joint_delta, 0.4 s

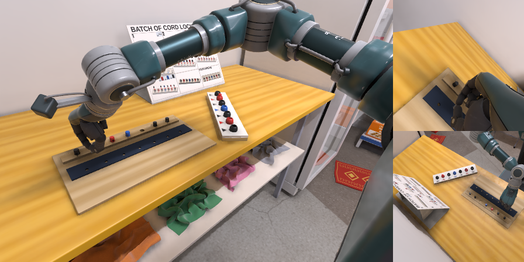R joints 104 10 -107 92 -114 66 -96, 576 128 57, 0 0 -100, 99 14 0, 0, tips 17 37 106, 19 53 109, 7 44 70, -10 41 62, -22 40 56. Torso joints 531. Base. Camera 138 249 367, 57 -62 -53, -71 -70 4

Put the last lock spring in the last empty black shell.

R536579491589509601635500t500502499i500498499m500500500l500500500 B500500500
